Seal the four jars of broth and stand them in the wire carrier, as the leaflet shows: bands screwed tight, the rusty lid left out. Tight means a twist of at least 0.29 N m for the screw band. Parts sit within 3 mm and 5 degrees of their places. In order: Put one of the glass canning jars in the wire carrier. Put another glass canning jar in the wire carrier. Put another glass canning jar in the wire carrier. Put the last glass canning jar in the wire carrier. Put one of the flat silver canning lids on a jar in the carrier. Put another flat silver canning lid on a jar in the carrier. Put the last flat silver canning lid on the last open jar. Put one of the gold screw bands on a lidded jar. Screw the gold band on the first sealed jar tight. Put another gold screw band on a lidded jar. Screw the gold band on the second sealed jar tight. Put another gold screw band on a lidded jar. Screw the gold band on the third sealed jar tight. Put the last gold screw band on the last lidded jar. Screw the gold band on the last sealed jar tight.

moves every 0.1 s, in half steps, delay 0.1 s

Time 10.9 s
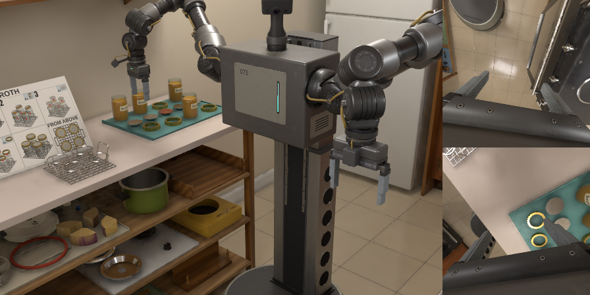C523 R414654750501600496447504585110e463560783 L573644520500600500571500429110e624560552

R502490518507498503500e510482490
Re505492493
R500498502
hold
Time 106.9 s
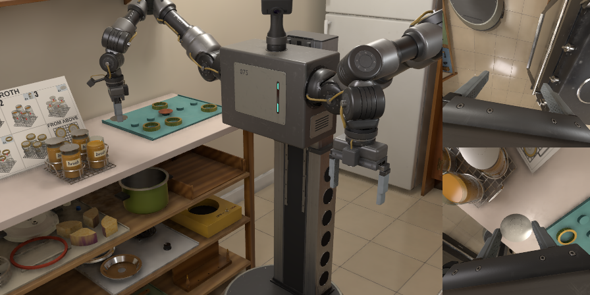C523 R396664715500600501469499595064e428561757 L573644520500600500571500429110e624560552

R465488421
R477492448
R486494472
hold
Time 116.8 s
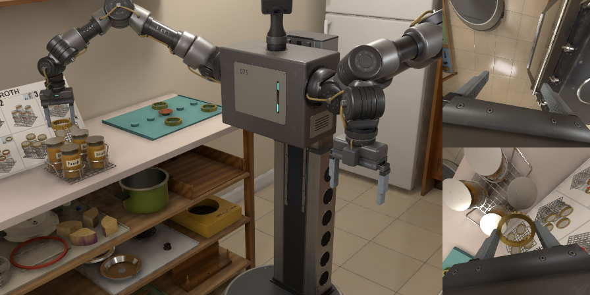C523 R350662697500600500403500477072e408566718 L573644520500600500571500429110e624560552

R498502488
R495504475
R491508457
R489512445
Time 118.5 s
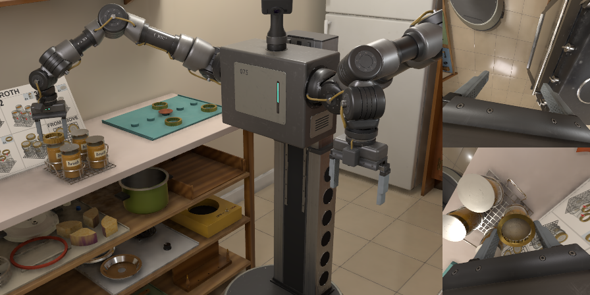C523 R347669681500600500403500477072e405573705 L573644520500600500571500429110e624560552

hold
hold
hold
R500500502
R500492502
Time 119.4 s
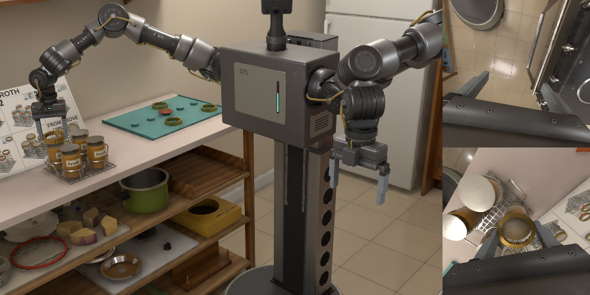C523 R347668681500600500403500477072e405572705 L573644520500600500571500429110e624560552

R500500502489500496500
R500502502487500497500
R500502500487500497500
R500502500489500498500
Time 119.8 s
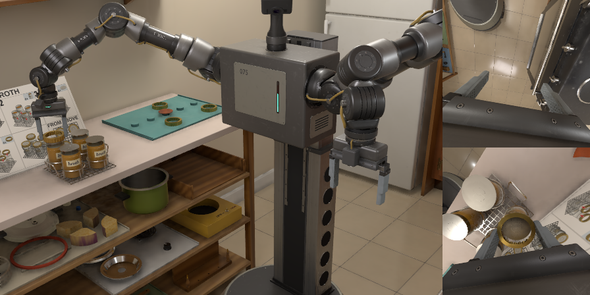C523 R347668681502600492403500477072e405573709 L572644520500600500571500429110e624560552

hold
hold
hold
R500502498
R500506498
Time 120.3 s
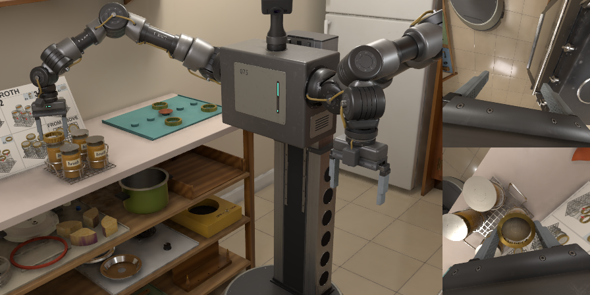C523 R347668681503599489403500477072e404573712 L573644520500600500571500429110e624560552

R500516500
R500522500
R500518500506500501500
R500510500511500504500
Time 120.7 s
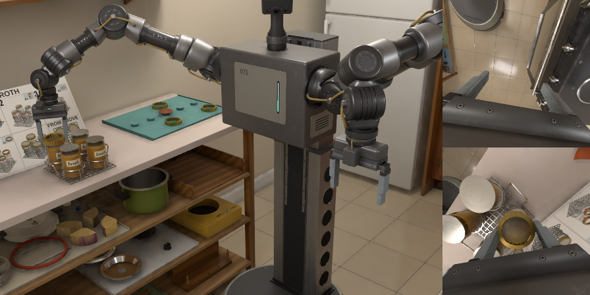C523 R347670681502599489403500477071e404575712 L573644520500600500571500429110e624560552

R500508502517500503500
R500508500517500503500
R500508500513500501500
hold
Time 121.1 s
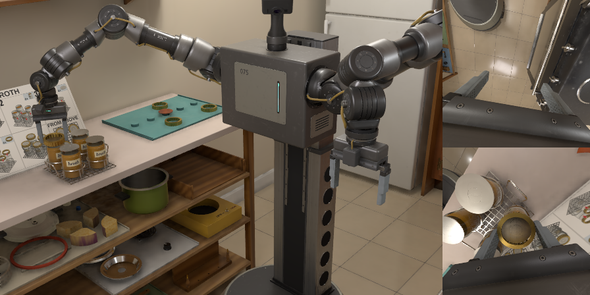C523 R347670681500600498403500477072e404574706 L573644520500600500571500429110e624560552

hold
R500504502
R500502502
hold
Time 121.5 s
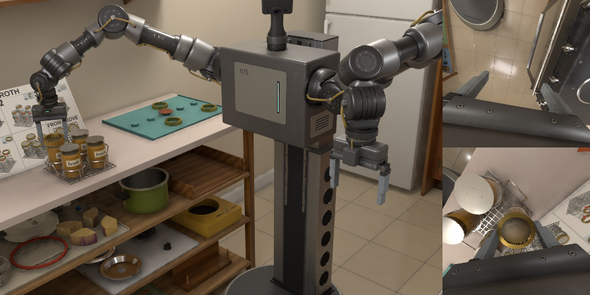C523 R347670681500600499403499477072e404574705 L573644520500600500571500429110e624560552

R502502502
hold
R503504504
hold
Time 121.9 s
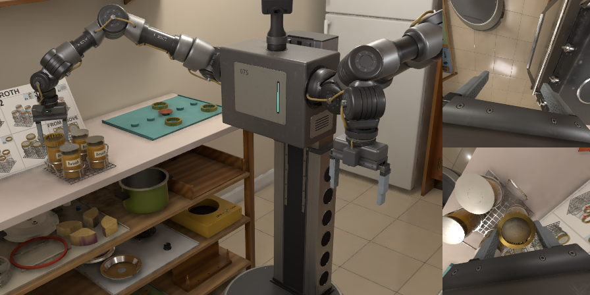C523 R347670681500600500403500477072e404573705 L573644520500600500571500429110e624560552

R500506502
hold
R500508500
hold
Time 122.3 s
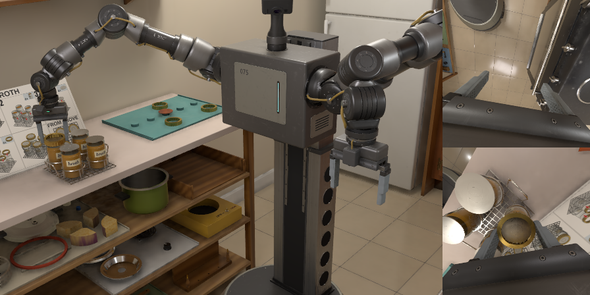C523 R347670681500600499403500477072e404573705 L573644520500600500571500429110e624560552

hold
hold
R500496500
R500488500
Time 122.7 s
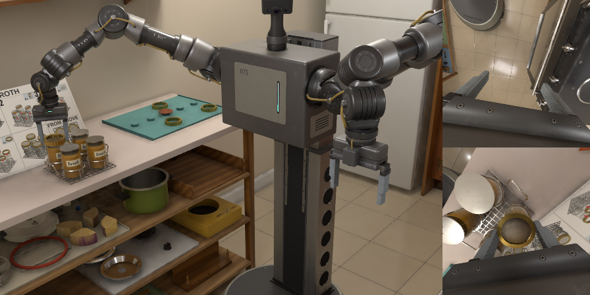C523 R347671681500600499403500477072e404573705 L573644520500600500571500429110e624560552

R498480500
R500478500
R500486500496500499500
R500496500491500498500
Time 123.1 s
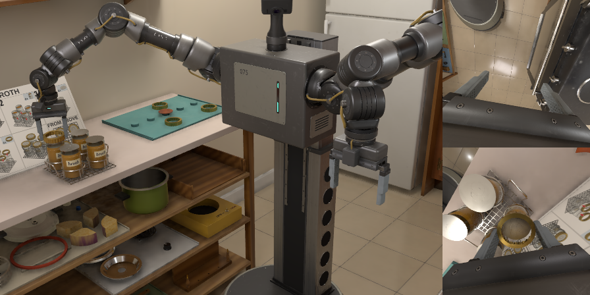C523 R347667681500600500403500477072e405572705 L573644520500600500571500429110e624560552

R500502500489500496500
R500504500487500497500
R500502500487500499500
R500502500489500498500
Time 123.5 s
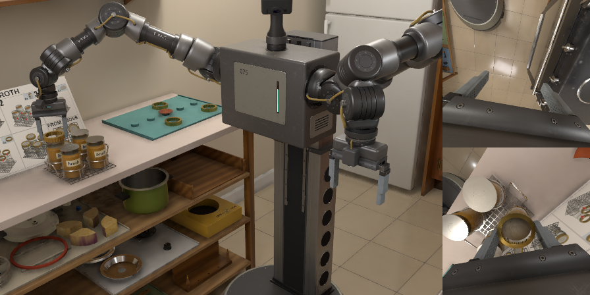C523 R347668681502600492403500477072e405572709 L572644520500600500571500429110e624560552

hold
hold
R500500500
hold
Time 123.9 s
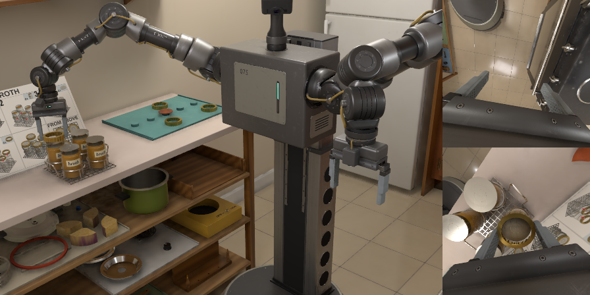C523 R347668681503599489403500477072e404573712 L573644520500600500571500429110e624560552

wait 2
R500504502
R502508502
R502518502
R500522500
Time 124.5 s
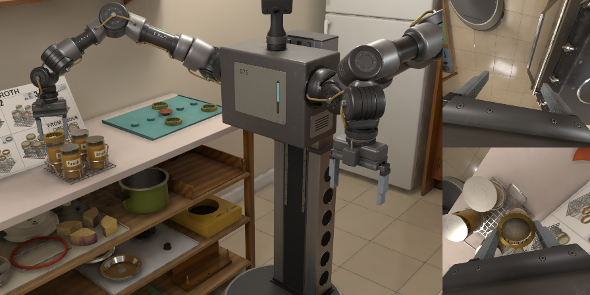C523 R347669681503599489403500477072e404573712 L573644520500600500571500429110e624560552

R498516500506500501500
R500512500513500501500
R500512500517500503500
R500510500517500503500
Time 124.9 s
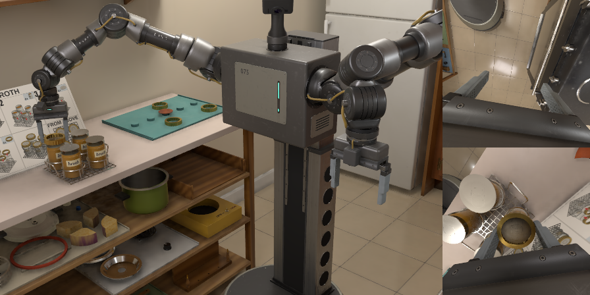C523 R347670681501600492403499477072e404574710 L573644520500600500571500429110e624560552

R500502500511500502500
hold
hold
hold
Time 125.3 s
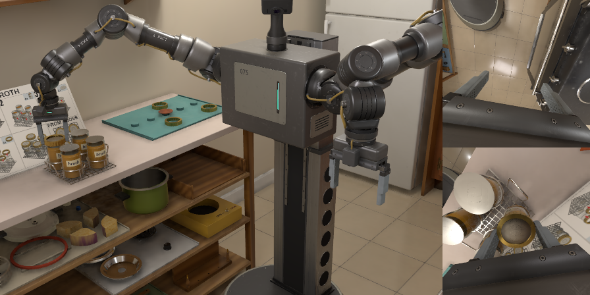C523 R347671681500600499403500477072e404574705 L573644520500600500571500429110e624560552

R498508502
R498512502502504500500
R496518501502526500500
R496522499502552500500
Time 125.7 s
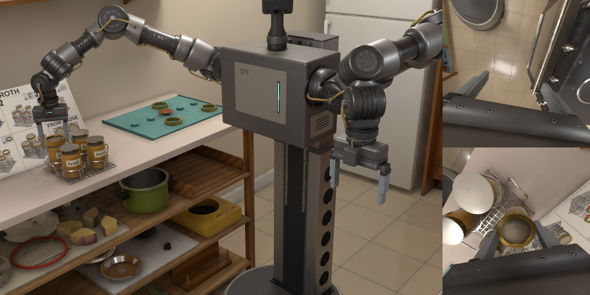C523 R347672681500600500402500480072e404574705 L573644520500600500571500429110e624560552

R496522499500582500500e487530517
R496522501500602500500
R496520501498614500500
R496516501500616500500
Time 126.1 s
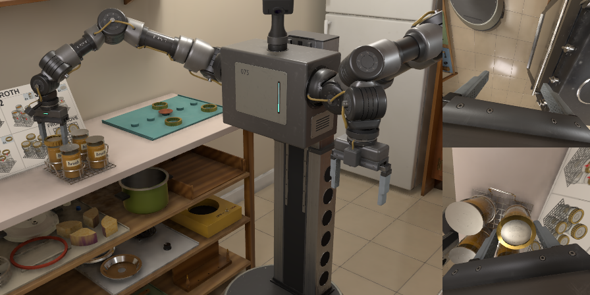C523 R347673681500600500407500537072e402578707 L573644520500600500571500429110e624560552

R496514501500618500500
R496514501500618500500
R496514501500618500500
R496514501500618498500
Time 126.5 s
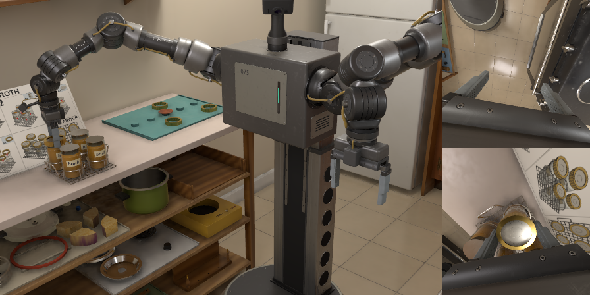C523 R347673681499600500462500593072e401582710 L573644520500600500571500429110e624560552

R498514500500618498500e490532510
R498514500500616500500
R498514500500618500500
R498514500500618500500e496512503
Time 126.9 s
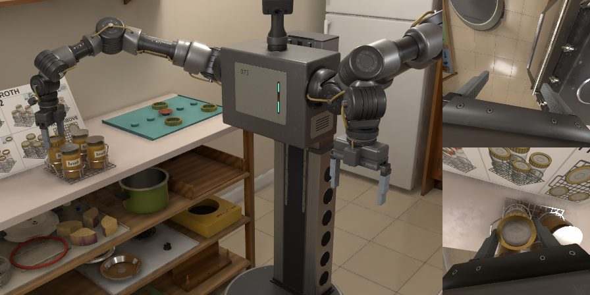C523 R347673681500600500540500591072e399586712 L573644520500600500571500429110e624560552

R498514500498620500500e498506502
R498514500498616500500e498502502
R498514500498618498500e498504500
R498514500500618498500e498506500
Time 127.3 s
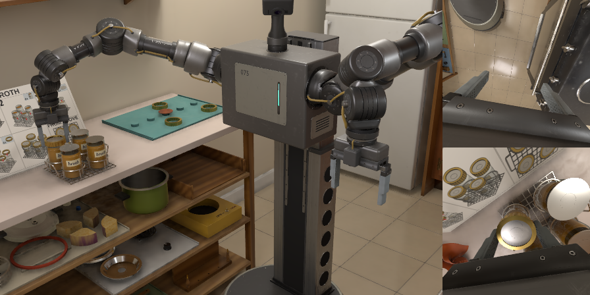C523 R347673681499600500594500534072e399587712 L573644520500600500571500429110e624560552

R496514501500618500500e498508500
R496512501500618500500e498504500
R496512501500618500500e498502500
R496512501500618500500e498506502
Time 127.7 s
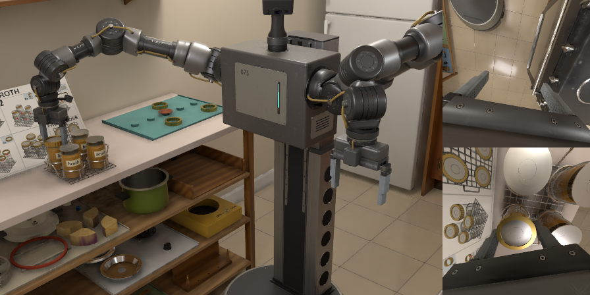C523 R347674681500600500589500455072e399587712 L573644520500600500571500429110e624560552

R498512500500618500500e498506502
R498512500500614500500e498506500
R496512501500598500500e498502500
R496510501500576500500e498506502
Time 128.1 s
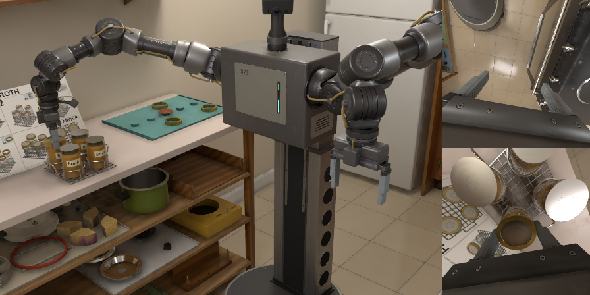C523 R347674681500600500531500405072e399587712 L573644520500600500571500429110e624560552

R498502500500544500500e501502504
R500492500500518500514
R502490500500504500511
R502490500
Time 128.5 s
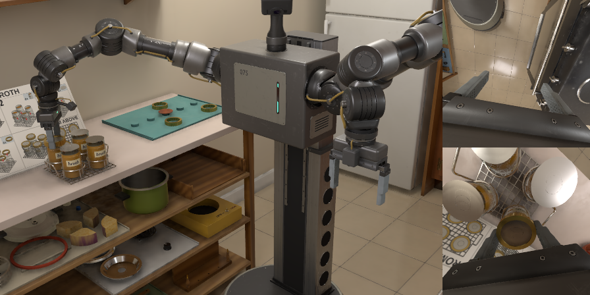C523 R347673681500600500505500400072e399587712 L572644520500600500571500429110e624560552

hold
hold
hold
R500500500500496500500
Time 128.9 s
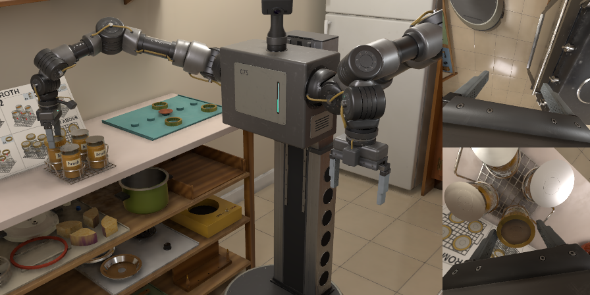C523 R348672681500600500505500400083e399587713 L573644520500600500571500429110e624560552

R498498500500476500500
R500494500500448500500
R500488500500418500500
R502484500500396500500
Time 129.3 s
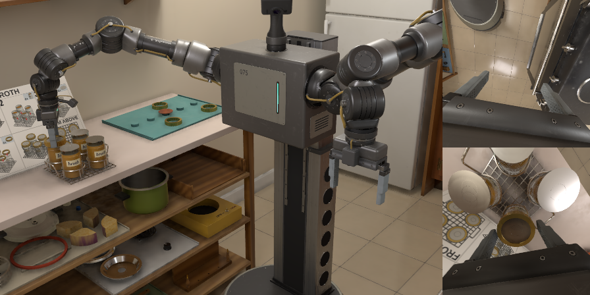C523 R347672681500600500528500404083e400585712 L572644520500600500571500429110e624560552

R500482500500386500500
R500484500500384500500
R500486500500382500500
R500490500500382500500
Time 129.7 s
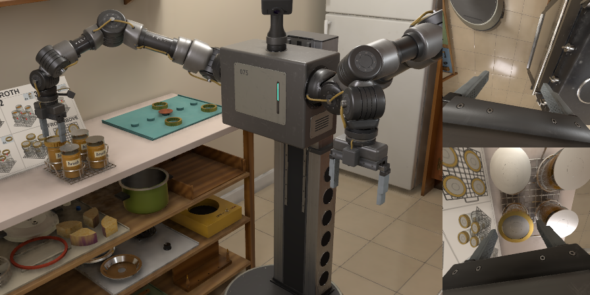C523 R347668681500600500588500452083e402580711 L573644520500600500571500429110e624560552

R500494500500384500500
R500498500500384500500
R500500500500384500500
R500500500500382500473
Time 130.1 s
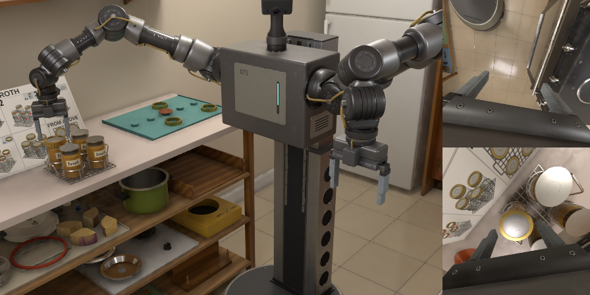C523 R347667681500600500595500531083e404575708 L573644520500600500571500429110e624560552

R500500500500384502500
R500498500500382502500
R500500500500382500500e505492493
R500500500500384500500e500500500
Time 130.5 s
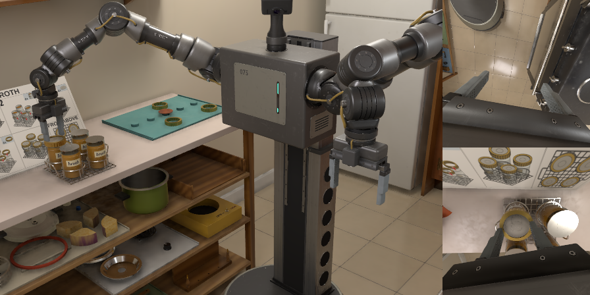C523 R347667681500600500543500590056e406571704 L573644520500600500571500429110e624560552

R500502502500384500500e498502502
R500502502500384500500e500500500
R500500500500384500500e500502500
R500498498500386500500e500500500
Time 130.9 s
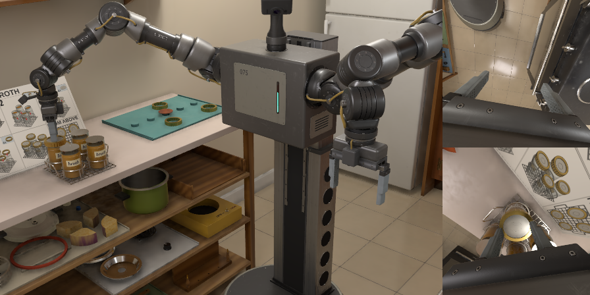C523 R347668681500600500465500594056e406571704 L573644520500600500571500429110e624560552

R500498500500402500500
R498500500500424500500e500498500
R500502502500458500500e498502502
R500500500500484500500
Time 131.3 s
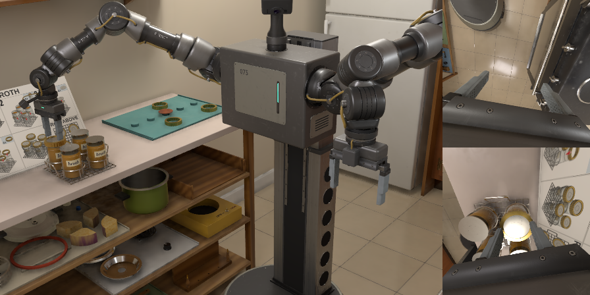C523 R347667681500600500417500555056e406571704 L573644520500600500571500429110e624560552

hold
hold
hold
R500508500
R498516502
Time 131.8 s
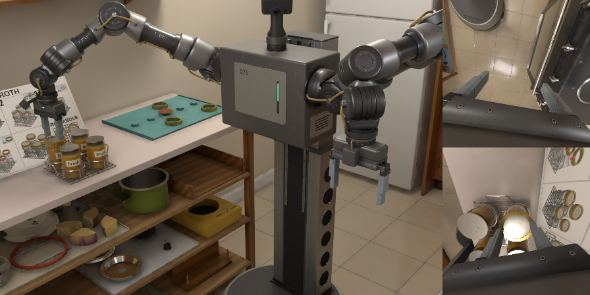C523 R347667681500600500415500553056e406571704 L573644520500600500571500429110e624560552

R496524503
R496524503500504500500
R495528503500524500500
R495528503500550498500
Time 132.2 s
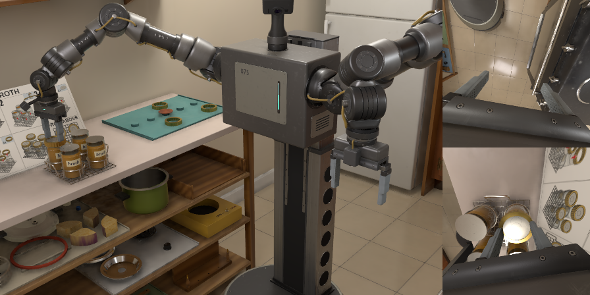C523 R347669681500600500416500554056e405572704 L573644520500600500571500429110e624560552

R495528503500580498500
R495528503500602500500
R493528504500614500500
R493528504500616498500
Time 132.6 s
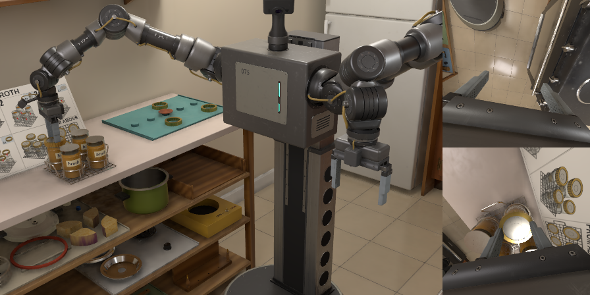C523 R347669681499600500451500587056e404575706 L573644520500600500571500429110e624560552

R493528506500616498500
R493528506500616498500
R493528506500614498500
R493530506500616498500
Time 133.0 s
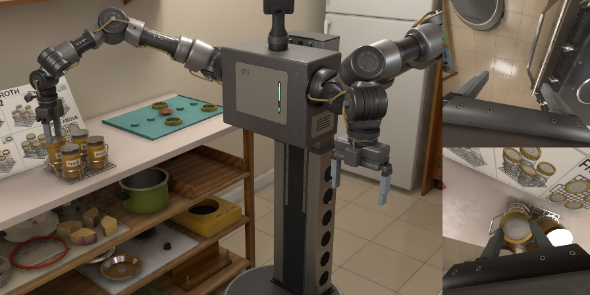C523 R347669681499600500527500596056e402579708 L574644520500600500571500429110e624560552

R493532506500616500500
R493536507500618500500e486542519
R491540508500616500500
R491544508500616498500
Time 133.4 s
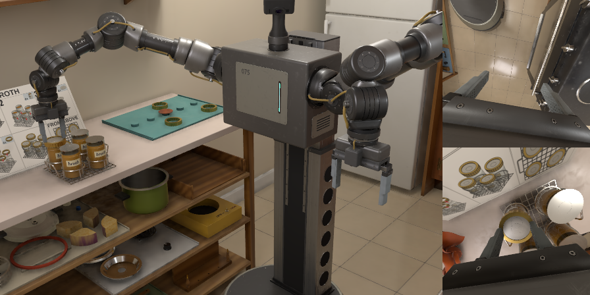C523 R347669681500600500588500548056e400583710 L574644520500600500571500429110e624560552

R492546510500616500500e493528514
R492548510500616500500e495520513
R492548510500616500500e496516509
R492548510502618498500e495516507
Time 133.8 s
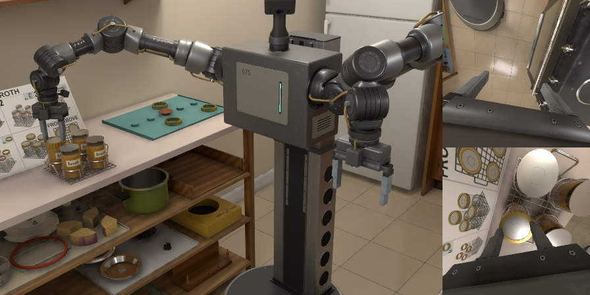C523 R347669682499600499596500471056e400586711 L574644520499600500571501429110e624560552

R492548510502616498500e493518507
R493548507502614498500e493518507
R495548507502598498500e493522507
R497548507501576496500
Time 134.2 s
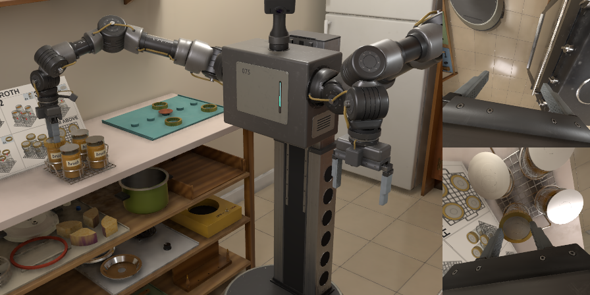C523 R347669682499600499547500412056e400586712 L574644520499600500571500429110e624560552

R495548507501550496500
R493548507501530496500
R493548507502518498500
R493548507502512498500
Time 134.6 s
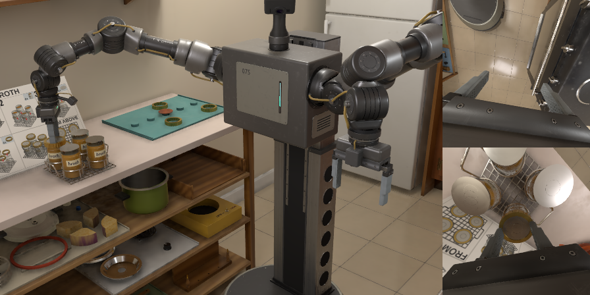C523 R347669682499600500511500401056e399587712 L574644520499600500571500429110e624560552

hold
R493548507501504496500
hold
hold
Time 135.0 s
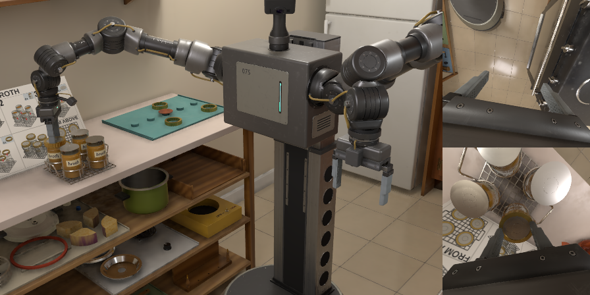C523 R347669682498600500507500400056e399587712 L574644520499600500571500429110e624560552

R497534505
R499524504e503494505
R500516502e505490503
R500510502
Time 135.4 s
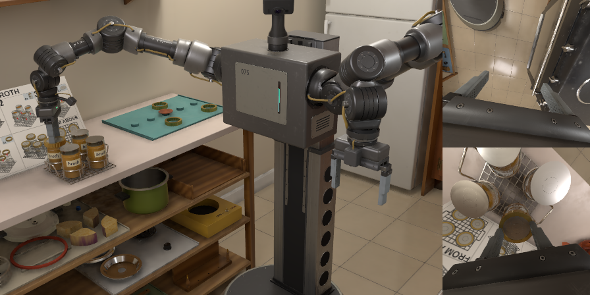C523 R347669682499600500506500400056e400586712 L573644520500600500571500429110e624560552

R500508502
hold
hold
R502508502
hold
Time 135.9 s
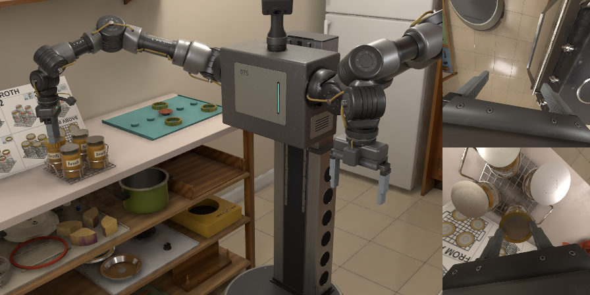C523 R347669682500600500506500400056e400585712 L573644520500600500571500429110e624560552

R504502501
R502494502
R502480502
R505466503
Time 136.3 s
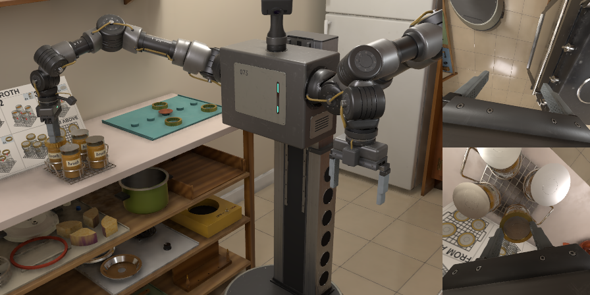C523 R348669682500600500505500400056e400584713 L572644520500600500571500429110e624560552

R520466518500496500500
R536478535500490500505e516468558
R552494557500472500500e522470587
R562504565500454500510
